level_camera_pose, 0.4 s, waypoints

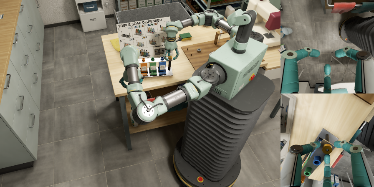R 169 1098 1348, 0 100 0, 13 0 -99, 43, tips 0 -30 146, 26 14 146, -25 15 146. L -76 916 866, 0 100 0, 73 0 68, 44, tips 0 30 132, 26 -15 133, -26 -15 133. Base. Camera 1231, -3 74 67, 100 4 0
R542775587500600500513500401043t500500500i500500500m500500500 L481729467500600500573500568044t500500500i500500500m500500500 B500500500

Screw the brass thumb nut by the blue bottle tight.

R542775587500600500512500401019t500513500i489494500m511493500
